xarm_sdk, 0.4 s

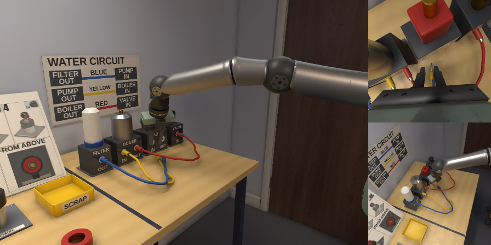R 780 269 72, 32 -14 -93, -41 -91 0, 22. Camera 105 876 386, 64 -73 -26, -75 -66 0
arm.set_servo_cartesian([779.5, 268.9, 72.2, -179.9, -20.8, -24.3])
arm.set_gripper_position(172)

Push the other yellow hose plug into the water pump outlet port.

arm.set_servo_cartesian([779.7, 265.1, 23.1, -179.9, -20.8, -29.2])
